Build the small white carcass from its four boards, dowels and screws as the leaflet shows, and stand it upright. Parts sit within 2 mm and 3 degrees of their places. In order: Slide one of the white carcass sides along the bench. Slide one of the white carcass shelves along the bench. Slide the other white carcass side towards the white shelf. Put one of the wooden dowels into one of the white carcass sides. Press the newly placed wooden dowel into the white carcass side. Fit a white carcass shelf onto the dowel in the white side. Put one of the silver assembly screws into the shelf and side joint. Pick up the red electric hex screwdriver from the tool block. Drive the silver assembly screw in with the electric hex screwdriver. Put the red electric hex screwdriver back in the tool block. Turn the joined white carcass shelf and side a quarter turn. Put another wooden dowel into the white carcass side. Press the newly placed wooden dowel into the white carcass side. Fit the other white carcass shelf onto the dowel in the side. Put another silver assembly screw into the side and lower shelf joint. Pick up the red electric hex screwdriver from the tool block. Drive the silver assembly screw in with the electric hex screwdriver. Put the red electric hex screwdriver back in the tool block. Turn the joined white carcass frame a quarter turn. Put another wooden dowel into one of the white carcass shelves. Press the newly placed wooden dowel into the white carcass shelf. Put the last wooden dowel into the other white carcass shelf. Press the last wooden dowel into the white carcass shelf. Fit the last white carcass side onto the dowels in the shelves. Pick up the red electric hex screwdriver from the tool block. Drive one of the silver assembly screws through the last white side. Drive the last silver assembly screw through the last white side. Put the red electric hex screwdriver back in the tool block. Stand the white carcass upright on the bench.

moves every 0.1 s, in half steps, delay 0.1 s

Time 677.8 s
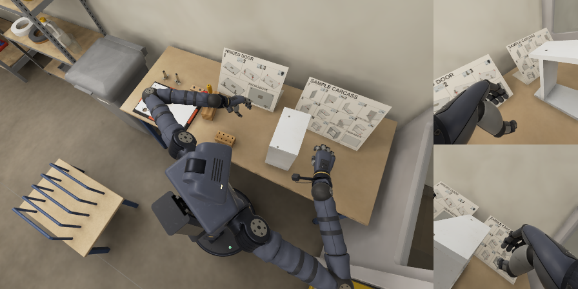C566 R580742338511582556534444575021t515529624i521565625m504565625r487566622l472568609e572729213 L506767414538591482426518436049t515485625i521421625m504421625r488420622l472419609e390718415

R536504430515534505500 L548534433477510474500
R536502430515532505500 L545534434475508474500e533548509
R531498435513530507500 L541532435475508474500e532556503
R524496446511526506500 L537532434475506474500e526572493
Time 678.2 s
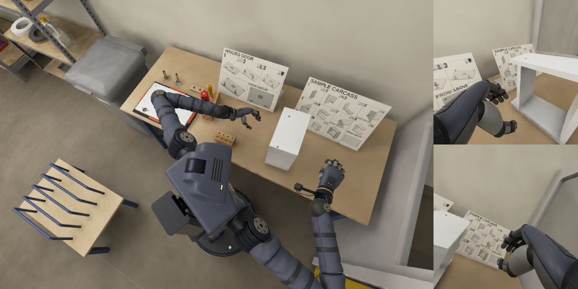C566 R589743323523576560554439558021t515529624i521565625m504565625r487566622l472568609e562722199 L518774398552577463424521438049t515485625i521421625m504421625r488420622l472419609e397727417

R518496465507518506500 L533530435475502474500
R507500487503508503500 L526526436475500474500
R502500498 L521524441475496476500
L516522446475494476500
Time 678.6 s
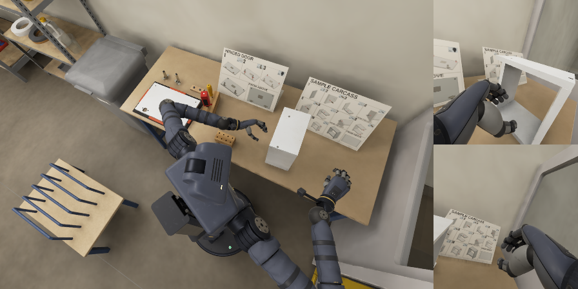C566 R593742315528574561563438546021t515529624i521565625m504565625r487566622l472568609e557714194 L526780383564557448427524436049t515485625i521421625m504421625r488420622l472419609e401746413

L509520449475490476500
L502520453474486478500
L499518459474484478500
L496518464476482478500
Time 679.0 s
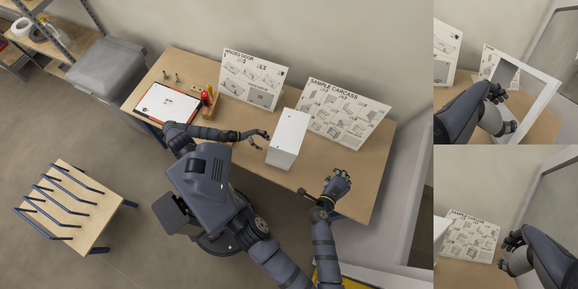C566 R593742315528574561563438546021t515529624i521565625m504565625r487566622l472568609e558714194 L529784372576533444436523427049t515485625i521421625m504421625r488420622l472419609e398771392

L492516470478482479500
L490516471478480481500
L489514475479480483500
L490512481483482486500
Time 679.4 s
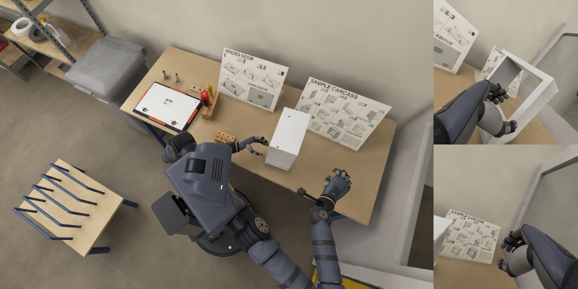C566 R593742315528574561563438546021t515529624i521565625m504565625r487566622l472568609e558714194 L528786365587511451450518415049t515485625i521421625m504421625r488420622l472419609e396786356

L492508488488486489500
hold
hold
hold
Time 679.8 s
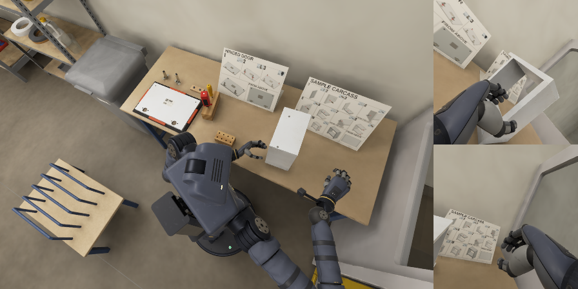C566 R593742315528574561563438546021t515529624i521565625m504565625r487566622l472568609e558714194 L526788362592500460460514409049t515485625i521421625m504421625r488420622l472419609e398787335

hold
L523502489
L546502477
L557502474
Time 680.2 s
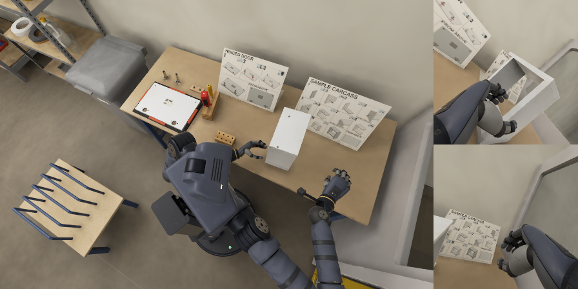C566 R593742315528574561563438546021t515529624i521565625m504565625r487566622l472568609e558714194 L528788362592500460460514409049t515485625i521421625m504421625r488420622l472419609e400788335

L555502475
L546500479
L539498482
L532500485
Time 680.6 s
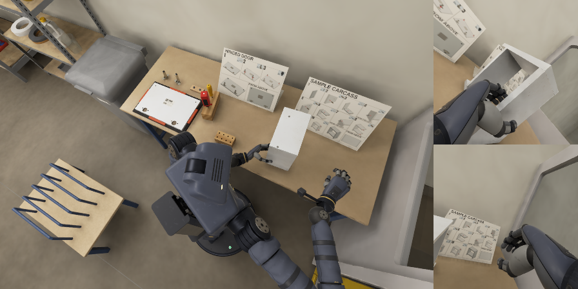C566 R593742315528574561563438546021t515529624i521565625m504565625r487566622l472568609e558714194 L540788356592500460460514409049t515485625i521421625m504421625r488420622l472419609e410792332

L527500488
L516500493
hold
hold
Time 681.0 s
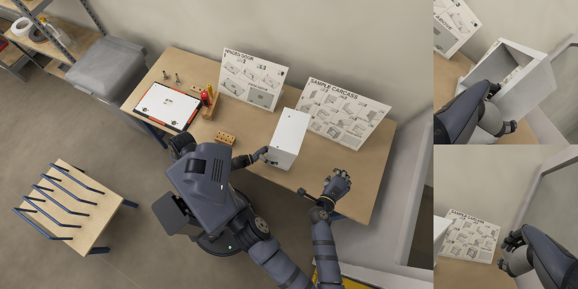C566 R593742315528574561563438546021t515529624i521565625m504565625r487566622l472568609e558714194 L546788354592500460460514409049t515485625i521421625m504421625r488420622l472419609e416793331

hold
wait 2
L500500502
hold
hold
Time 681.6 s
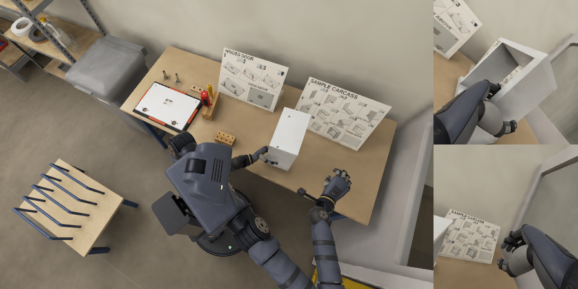C566 R593742315528574561563438546021t515529624i521565625m504565625r487566622l472568609e558714194 L545788354592500460460514409049t515485625i521421625m504421625r488420622l472419609e416793331

hold
Lt500494500i500505500m500505500r500505500l500505500
hold
Li500505500m500505500r500505500l500505500
Lt500495499i500504500m500505500r500505500l500505500
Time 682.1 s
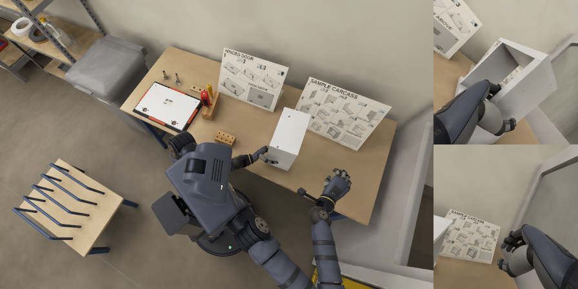C566 R593742315528574561563438546021t515529624i521565625m504565625r487566622l472568609e558714194 L545788354592500460460514409040t515481625i521425625m504425625r488424622l472423609e416793331

Li500504500m500505500r500505500l500505500
Lt500496500i500504500m500505500r500505500l500505500
Li500504500m500505500r500505500l501505500
Lt500497500i500504500m500505500r500505500l501505500
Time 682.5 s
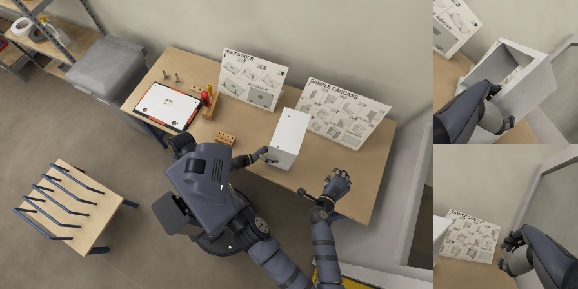C566 R593742315528574561563438546021t515529624i521565625m504565625r487566622l472568609e558714194 L545788354592500460460514409030t515476624i521430625m504431625r488430622l472429609e416793331

Lt500496500i500504500m500505500r500505500l500505500
Lt500496500i500504500m500505500r500505500l500505500
Lt500496500i500504500m500505500r500505500l500505500
Lt500496500i500504500m500505500r500505500l500505500
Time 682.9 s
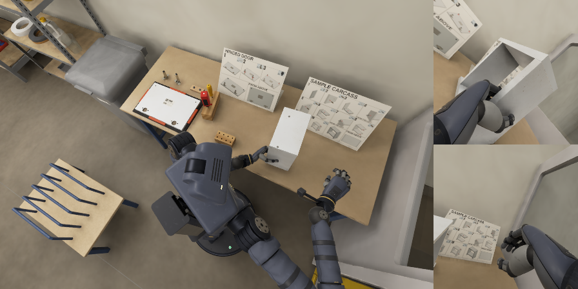C566 R593742315528574561563438546021t515529624i521565625m504565625r487566622l472568609e558714194 L545788354592500460460514409020t515472624i521435625m504438625r488437622l472436609e416793331

Lt500496500i500504500m500505500r500505500l500505500
Lt500496500i500504500m500505500r500505500l500505500
Lt500501500i500504500m500505500r500505500l500505500
Li500504501m500500499r500505500l500505500
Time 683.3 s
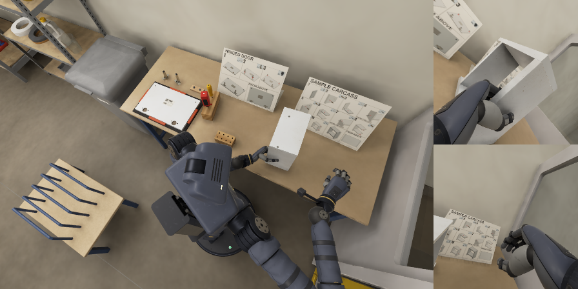C566 R593742315528574561563438546021t515529624i521565625m504565625r487566622l472568609e558714194 L545788354592500460460514409013t515470625i521440625m504443626r488443622l472442609e416793331

Lt500488497i500504499m500503498l500502500
Lt503469488i499512494m501508496
Lt506454476i499521489m501513494r500507497
Lt507453472i499524488m501514493r501508496
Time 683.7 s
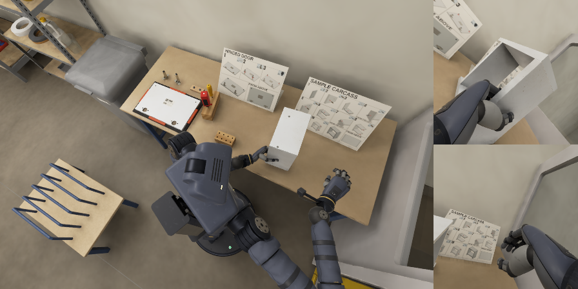C566 R593742315528574561563438546021t515529624i521565625m504565625r487566622l472568609e558714194 L545788354592500460460514409010t516468624i520441625m504443625r488445622l472445609e416793331

L500500502498500500500m501515492r501509496
hold
R500500500 Lt506454472
Li500524488m498516492
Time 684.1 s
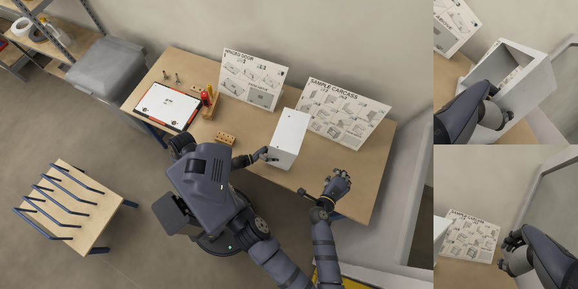C566 R593742315528574561563438546021t515529624i521565625m504565625r487566622l472568609e558714194 L545788354592500460460514409009t516467624i520442625m507443625r487446622l472445609e416793331

hold
L500496502498500502500
L500490502493500503500
L500480502489500504500
L502466502487500505500
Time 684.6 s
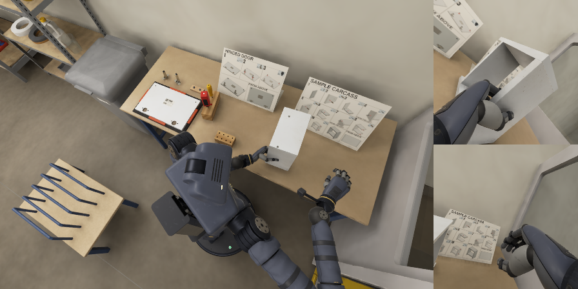C566 R593742315528574561563438546021t515529624i521565625m504565625r487566622l472568609e557714194 L545788354592500460460511409009t516467624i521442625m507443625r487445622l472445609e415793332

L502456502482500506500r502510495e495504562
L500448502477500509500e498502573
L499444504473500510500e509502572
L503444505471502512500
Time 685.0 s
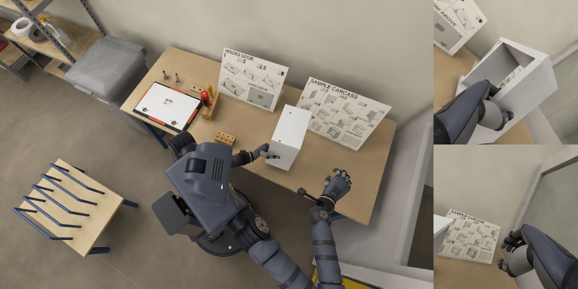C566 R593742315528574561563438546021t515529624i521565625m504565625r487566622l472568609e557714194 L546780355592500460460497408009t516467624i521442625m507443625r488445622l472445609e414794344

L504446509470502514500
L504448511471500512500
L504452511470500514500
L507454514468502514500
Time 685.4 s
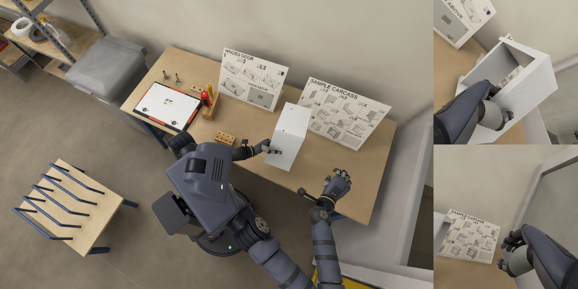C566 R593742315528574561563438546021t515529624i521565625m504565625r487566622l472568609e557714194 L547769357592500460462473412009t516467624i521442625m507443625r488445622l472445609e420794357

L509456516466502513500e552496536
L508462520466500515500e554496532
L510466521466500515500e558496527
L509472523466500515500e556494525
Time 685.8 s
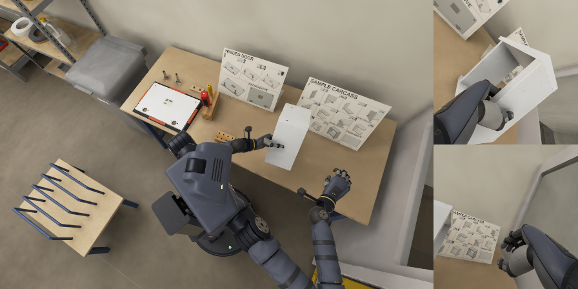C566 R593742315528574561563438546021t515529624i521565625m504565625r487566622l472568609e557714194 L548760361591500459465448422009t516467624i521442625m507443625r488445622l472445609e431794364

L511478523466500515500e550488532
L511486525468502517500e543482546
L512494529468502517500e535480545
L512498529466500515500e532486530
